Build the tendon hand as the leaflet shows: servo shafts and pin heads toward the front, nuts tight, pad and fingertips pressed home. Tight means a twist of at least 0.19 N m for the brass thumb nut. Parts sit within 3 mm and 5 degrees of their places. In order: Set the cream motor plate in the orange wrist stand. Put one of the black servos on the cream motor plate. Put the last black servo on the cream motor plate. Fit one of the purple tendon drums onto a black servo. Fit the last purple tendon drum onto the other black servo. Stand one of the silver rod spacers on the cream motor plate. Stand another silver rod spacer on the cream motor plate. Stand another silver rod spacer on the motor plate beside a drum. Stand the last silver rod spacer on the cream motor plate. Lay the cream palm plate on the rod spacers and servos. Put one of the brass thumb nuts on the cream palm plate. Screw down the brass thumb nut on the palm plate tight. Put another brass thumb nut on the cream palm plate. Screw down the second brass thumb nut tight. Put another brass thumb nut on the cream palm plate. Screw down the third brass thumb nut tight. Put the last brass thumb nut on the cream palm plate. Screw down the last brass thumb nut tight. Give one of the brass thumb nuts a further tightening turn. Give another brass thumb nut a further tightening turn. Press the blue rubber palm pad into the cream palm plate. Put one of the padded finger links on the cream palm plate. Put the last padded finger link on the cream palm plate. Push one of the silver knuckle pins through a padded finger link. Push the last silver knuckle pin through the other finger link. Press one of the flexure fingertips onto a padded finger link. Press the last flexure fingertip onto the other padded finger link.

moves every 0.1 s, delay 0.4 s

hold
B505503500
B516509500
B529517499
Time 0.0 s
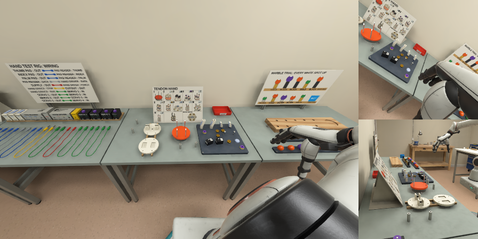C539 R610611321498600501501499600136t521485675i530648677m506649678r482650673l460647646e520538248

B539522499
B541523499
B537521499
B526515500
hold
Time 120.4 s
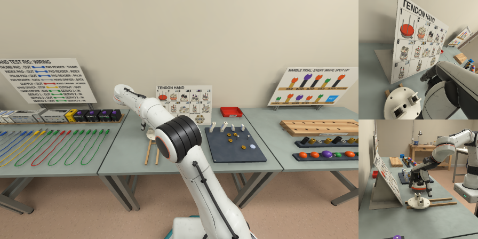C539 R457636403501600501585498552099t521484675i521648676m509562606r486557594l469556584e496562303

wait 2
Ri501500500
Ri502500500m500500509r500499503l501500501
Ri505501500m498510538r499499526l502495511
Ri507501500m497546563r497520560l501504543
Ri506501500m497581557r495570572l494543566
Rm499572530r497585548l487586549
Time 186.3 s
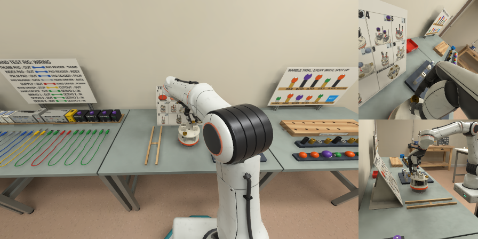C539 R520627401501600504596498527008t522546676i522586678m510564589r485561580l469559572e523545290

Rt500503499i500497499
Rt500499500i500501500
Rt500499500i500501500
Rt501498500i500501500
Rt500498500i499502500
Rt500497500i499503500
Rt500498500
Ri500501500m500500503r500500504l500499502
Rt500499500m499498510r500499506l501497508
Rm499499507r501495507l501498505
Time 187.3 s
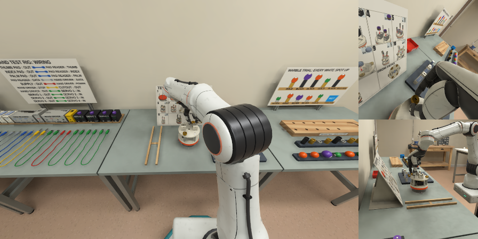C539 R520627401501600504596498527012t522543676i522590678m510564589r485561580l469559572e523545291

Rm499499510r500497507l502497505
Rm500500508r500501505l501498504
R501499500t500502500i500497500m500500508r500500506l501499506
R500499505499500500500t500504500i500495500
R498499509498500501500t500504500l500501502
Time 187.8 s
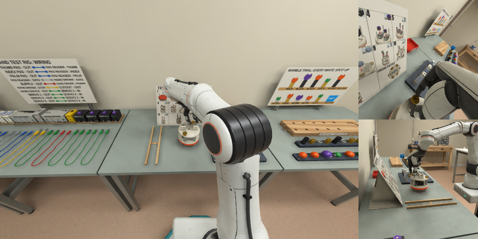C539 R520627401501600504596498527015t521541676i522592678m509562597r486557588l470556579e523545291

R495499504i500497499
R494499496t500508498i501491497m500500497r500500497l500501498
R498498489t500500499i500498500m500500501r500500501l501500500
R502499486t500504499i501491498m500500498r500500499l501500499
R500499484t501507498i502484496m500500495r500500496l501501496
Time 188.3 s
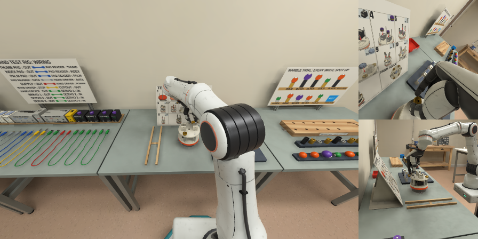C539 R519627403500600502596499527009t522545676i522587678m509562605r486557594l470555584e522546293

R497499487t501511497i503481494m500500495r500500496l501500496
R504499496t500506498i502484495m500500495r500500496l501501496
R512499506500500500500t500500501i502487496m500500496r500500496l501501497
R509499512m500500496l500501497
R503499514t504505499i501495499m500500496r500501496l500501497
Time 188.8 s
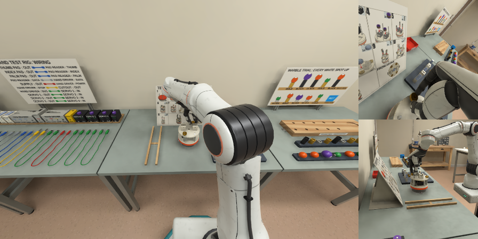C539 R519627398500600503596499527003t522552674i522590679m509563601r486557590l470556581e523545290

R501501516t508507498i500499500m500500496r500501496l500501497
R503502515t510505499i499502501m500500496l500501497
R496503504t508506499i499504501m500501497r499502498l500501498
R488503492t500501501i499507502m499499511r499499510l501498509
R491502486
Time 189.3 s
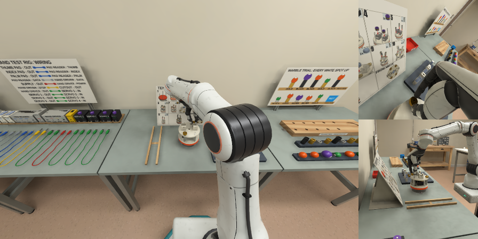C539 R522626402500600502596500526006t514544676i523581676m509563595r486557584l470558576e524545292

R500500486r500499508
R500501485m500500503r500500503l500500503
R498499486i500495499m500500502l500499502
R506500495i500493498
R515499505i500492498
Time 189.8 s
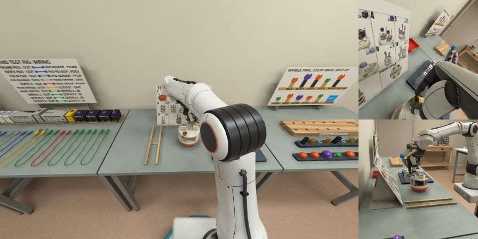C539 R519627401501600503596499527009t522546677i522591679m509561603r486557592l470556583e522546292

R511500511i500494498
R502499513i500499500
R502499514t503505499i500501501
R504499512t504507498
R496500502t504509498i500501500
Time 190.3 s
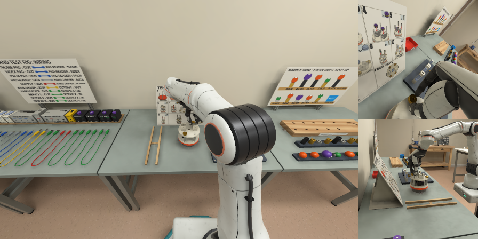C539 R522627399500600502596499527010t520542678i522586678m509561605r486557593l470555585e524544290

R487501491t503511497
R491500485t501508498
R500498485t499501500
R501498484t499497501
R499497487t498497501i500495499
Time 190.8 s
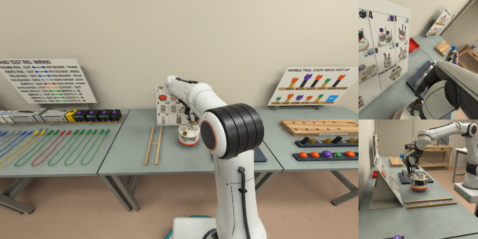C539 R520628403500600502596499526007t522545677i522586678m509562605r486557593l470555585e523547294

R506498496i500494499
R514500506i500493498
R510500512i500495498
R502499514i499500500
R501499514t504505499i500502501
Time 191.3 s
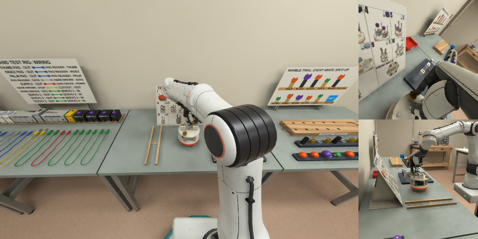C539 R520627397500600503596499527008t521546677i522589679m509562605r486557593l470555585e524544289

R503500512t505507499
R496500502t505509498i500501500
R487501492t503511498
R490500486
R499499485t499501500
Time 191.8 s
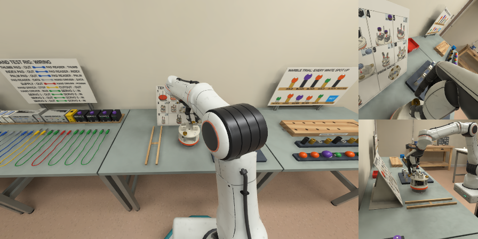C539 R522627403500600502596499527014t519539678i522586678m509562605r486557593l470555585e523546293

R500500484t499497500
R498500487t498497501i500494499
R506500496i500493499
R515499506i500491498
R511499511
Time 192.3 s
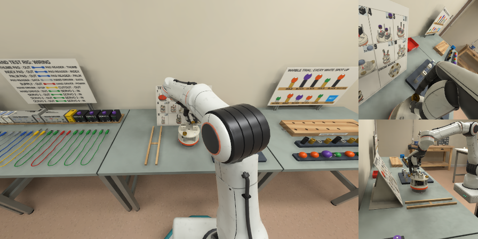C539 R519628399501600503596499527007t523549676i522592679m509562605r486557593l470555585e523545291

R502498512i500500499
R499499509i499502501
Rt505506499i500503501
Rt505508498
Rt504509498i500501500
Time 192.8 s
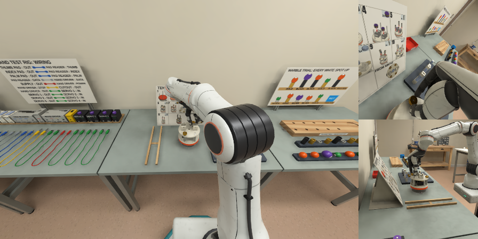C539 R522628400500600502596500527010t518541678i522584677m509562605r486557593l470555585e524545291

Rt503510497
Rt503510497
Rt503511497
R504498502t502511497
R507497507t501512497
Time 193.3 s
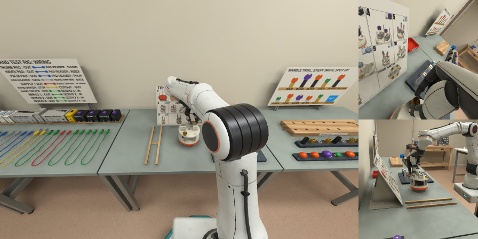C539 R521628402500600502596499527011t521541677i522586678m509562605r486557593l470555585e523546293

R504497506
R493498497t500514497
R488497489t498513497
R495497487t497508498
R501498486t496503499
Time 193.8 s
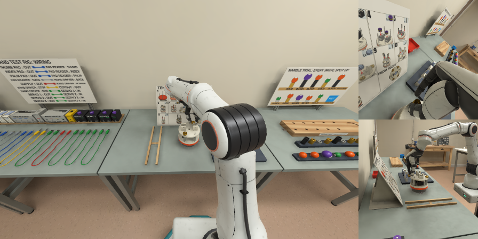C539 R522627404500600502596499527011t524542677i522587678m509562605r486557593l470555585e523546293

R500499484t496500500i500496499
R502500488t494500500i500494498
R511500500t497497501i500492498
R514500509t500494502i500493498
R506500511t502495501
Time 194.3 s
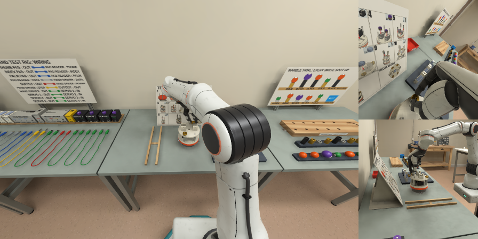C539 R519626399500600503596499527003t523553675i522592679m509562605r486557593l470555585e523544289

R501501513i500501500
R502502514t507503500i500502501
R500502509t507506500
R491502497t505508499
R487501488t502508498
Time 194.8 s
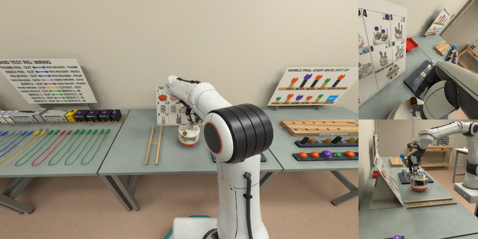C539 R522626402500600502596500527010t516542677i522585677m509562605r486557593l470555585e524545291

R494499485t500503499
R501499485t498499500
R499500485
R501500490i500494498
R511500499t499499500i500492498
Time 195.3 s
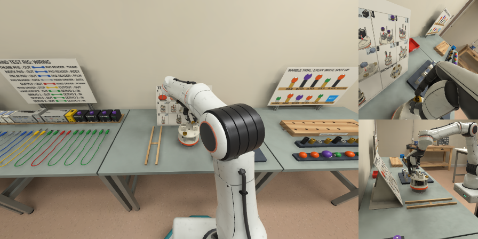C539 R518627402501600503596499527007t524548676i522590679m509562605r486557593l470555585e522546293

R515499507i500492498
R508498512
R501498514i500501500
R502499515t504506499
R501499510t505509499i500503501
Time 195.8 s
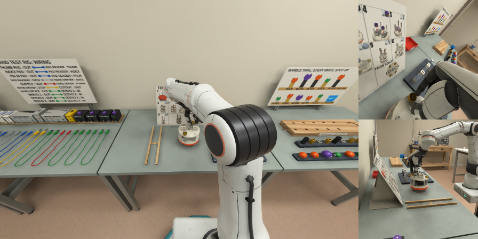C539 R522627399500600503596499527007t521545677i522586678m509562605r486557593l470555585e524544289

R491500498t504511499
R486499488t502511498
R494498485
R501499486t499499500i499498499
R499500485t498496501i499495499
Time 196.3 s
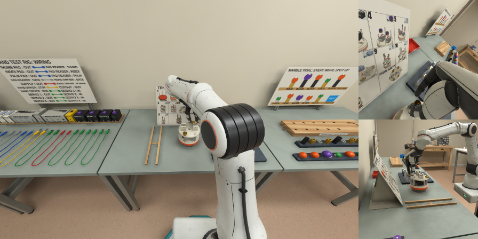C539 R521627404500600502596499526011t522542677i522586678m509562605r486557593l470555585e523547294

R502500490i500493498
R512499500i501492498
R515499509i501492498
R507498512i500497500
R501498513i500501501
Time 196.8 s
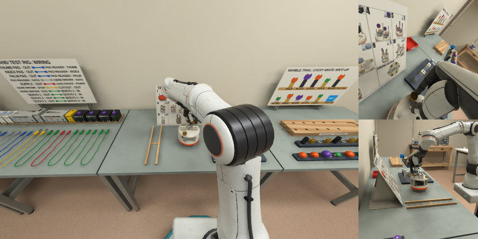C539 R519627398500600503596499527009t522547677i521592679m509562605r486557593l470555585e523544289

R503500514t505506499i500503501
R502501510t506509498
R491501499t505511497
R486500489t502511497
R494499486
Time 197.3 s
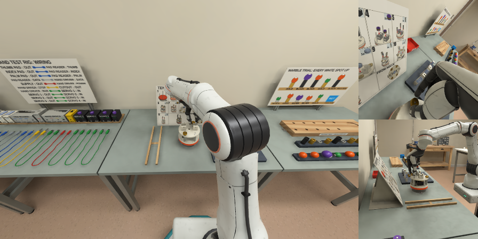C539 R522627403500600502596499527013t518539678i522585678m509562605r486557593l470555585e524546292

R501499486t498499500i499499499
R499500485t498497501
R501499488t497497501i499494498
R510498498t499498501
R514498506i501493498
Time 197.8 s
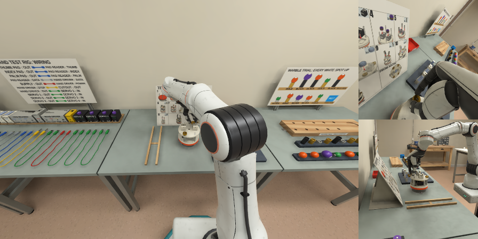C539 R519627401501600503596499527005t524549675i522591679m509562605r486557593l470555585e522546292

R507499511
R500499510i500500501
Rt504505499i500502501
hold
Rt505507499
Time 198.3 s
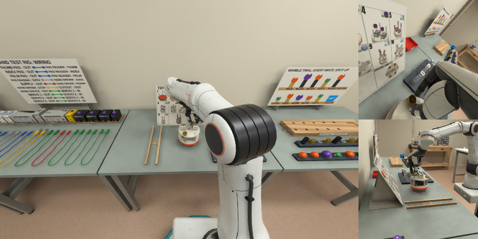C539 R522627400500600502596500527010t518542677i522585677m509562605r486557593l470555585e524545291

Rt505508499
Rt505509498
Rt504510498
Rt504510498
R505500504t503511498
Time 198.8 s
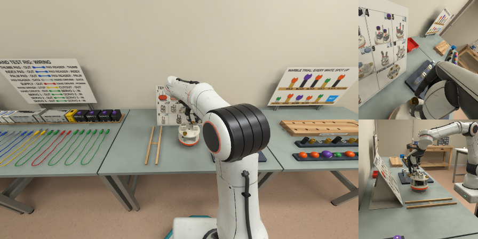C539 R521627401500600502596499527012t520541677i522586678m509562605r486557593l470555585e523545292

R507500510
R502500507t502513497
R491500496
R489500488t499512497
R497499487t497506498
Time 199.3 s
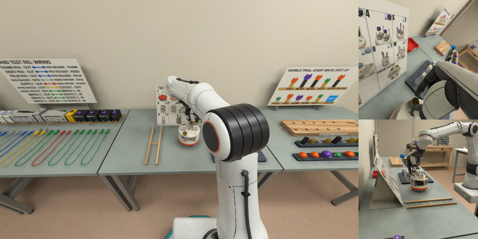C539 R522627403500600502596500527012t522541678i522586678m509562605r486557593l470555585e524546292

R502500486t497502499
R499500484t495500499i499496499
R503501489t494499500
R513501500t497497501i500493499
R514501508t499494502i500494499
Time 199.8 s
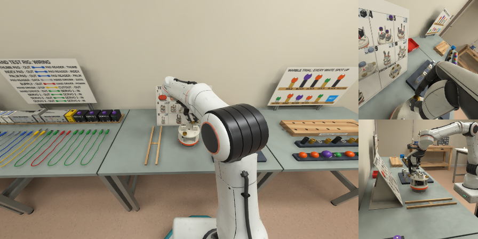C539 R519627401500600503596499527002t526553675i522591679m509562605r486557593l470555585e523546291

R505500512t501496501i500499499
R502501514t504500500i500501500
R504502516t507503500i500502500
R500501509t508507500
R490501498t506511499
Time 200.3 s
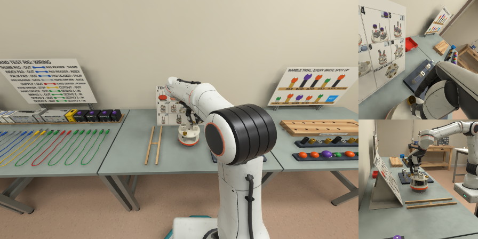C539 R522627400500600503596500527008t517544677i522585678m509562605r486557593l470555585e524544290

R488499489t503510498
R495498486t500505499
R500498485t498499500
R498499485t497497501
R502499491t497497500
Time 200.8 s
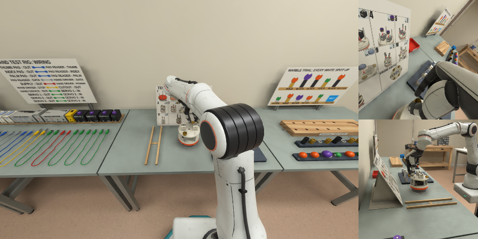C539 R519627402500600502596499527006t524548677i522587678m509562605r486557593l470555585e522546293

R512499502i500493499
R513500510
R505499512
R502499513t503504499i500501500
R505500514t505507499
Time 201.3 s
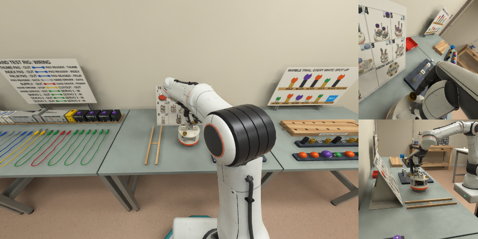C539 R520627398500600503596499527008t521546677i522589678m509562605r486557593l470555585e523544289

R501499507t505509499
R490500496t504511498
R489500488t501510498
R497500486
R501500485t498498500
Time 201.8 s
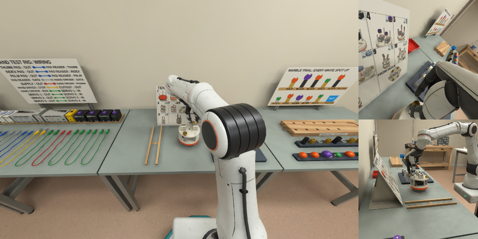C539 R522627405500600502596499526013t521539678i522586678m509562605r486557593l470555585e523546294

R498501485t498497501
R502500491t497497501
R513499502t499498501i500495499
R514499509i500495499
R504499511i499499500
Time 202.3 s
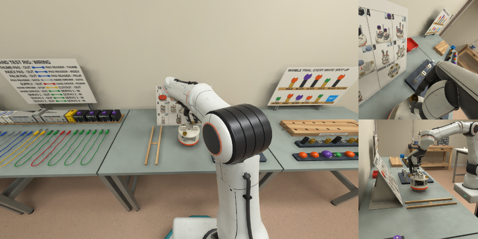C539 R519627398500600503596499527008t522547676i522591679m509562605r486557593l470555585e523544289

R500499513t503506499i500501500
R503500514t505507498
R499501507t506509498
R488502496t505512497
R487501488t502510498
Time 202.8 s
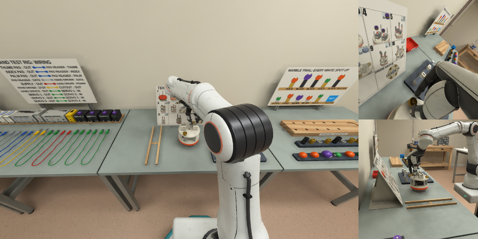C539 R522627402500600502596500527013t517539678i522586678m509562605r486557593l470555585e524546293

R496499486t500504499
R501499485t498498501
R498499485t498496501i500495499
R501499490i500494499
R508499498i500492498
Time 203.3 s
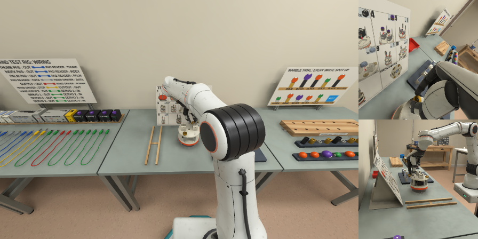C539 R519627401501600503596499527005t524550675i522591679m509562605r486557593l470555585e522546291

R510499502i500492498
Ri500495499
R502498499i500501500
hold
Ri499503501
